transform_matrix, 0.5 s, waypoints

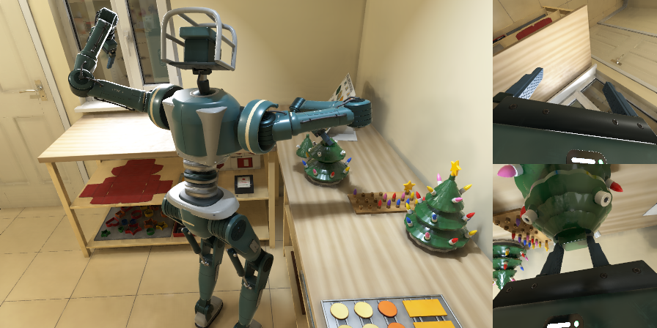R 434 -318 189, 38 -52 -77, 81 59 0, 43. L 83 632 538, 5 64 -77, -2 77 64, 110. Base. Camera -808 -734 835, 71 49 -51, 54 -84 -5
right matrix: -0.453 0.806 0.381 0.434 0.619 0.592 -0.516 -0.318 -0.642 0.002 -0.767 0.189; gripper: 0.043
left matrix: -0.999 -0.022 0.048 0.083 0.014 0.767 0.641 0.632 -0.051 0.641 -0.766 0.538; gripper: 0.110
base: 0.000 0.000 0.000

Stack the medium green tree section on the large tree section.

right matrix: -0.458 0.805 0.377 0.432 0.616 0.593 -0.518 -0.317 -0.641 -0.005 -0.768 0.170; gripper: 0.030
